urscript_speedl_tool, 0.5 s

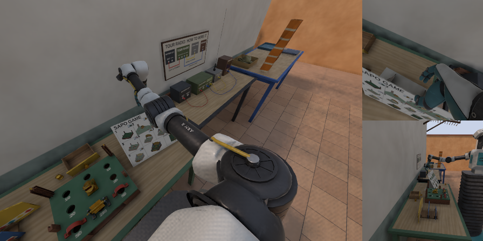R -251 476 595, 12 90 -41, -53 41 74, 42, tips 15 18 124, 23 75 125, 6 75 125, -10 40 66, -21 40 59. Base. Head -46 46. Camera 784, 0 72 69, 100 0 0

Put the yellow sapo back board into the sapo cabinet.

speedl(in_tool([0.004, 0.000, 0.000, 0.00, 0.00, 0.00]), a=5)
rq_move(142)
set_thumb([0.000, 0.000, 0.000])
set_index([0.000, 0.000, 0.000])
set_middle([0.000, 0.000, 0.000])
set_ring([0.000, 0.000, 0.000])
set_little([0.000, 0.000, 0.000])
set_base([0.014, 0.130, 0.087])
set_head([0.00, 0.00])
